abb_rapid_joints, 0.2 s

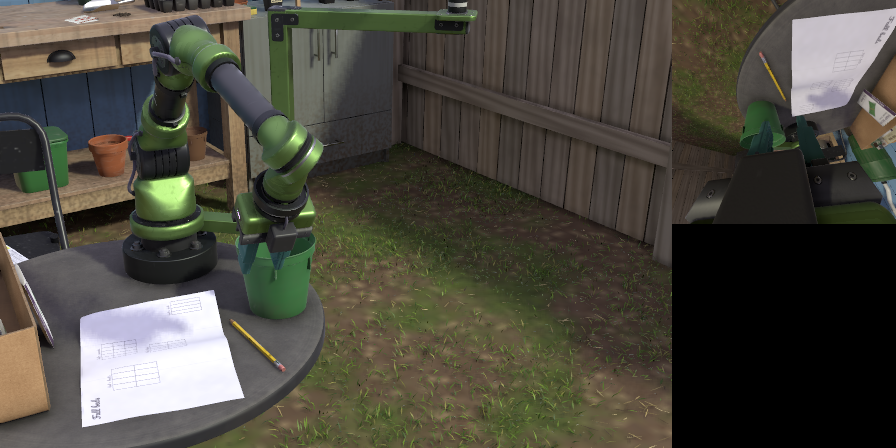R joints -35 39 11 71 -49 127 -33, 300 271 177, -39 -33 -86, 57 -82 5, 36. Camera 1280 587 674, -90 -19 -40, -21 98 -1
MoveAbsJ [-34.8,38.9,11.4,71.0,-49.5,126.9,-33.2], vmax, fine, tool0;
g_MoveTo 35.8;

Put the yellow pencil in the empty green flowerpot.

MoveAbsJ [-37.4,47.4,12.3,67.4,-51.0,127.0,-35.8], vmax, fine, tool0;
